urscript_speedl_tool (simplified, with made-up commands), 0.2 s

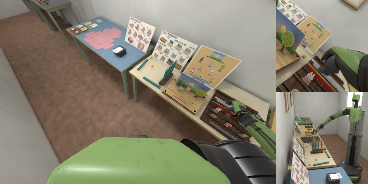R 665 650 253, 20 94 27, 43 -33 84, 18, tips 16 43 123, 21 78 126, 4 74 126, -9 33 67. Base. Camera 1601, 0 86 51, 100 0 0

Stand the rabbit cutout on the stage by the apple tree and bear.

speedl(in_tool([0.004, -0.027, 0.080, 0.00, 0.00, 0.00]), a=5)
rq_move(208)
set_thumb([0.000, 0.000, 0.000])
set_index([0.000, 0.000, 0.000])
set_middle([0.000, 0.000, 0.000])
set_ring([0.000, 0.000, 0.000])
set_base([0.000, 0.000, 0.00])
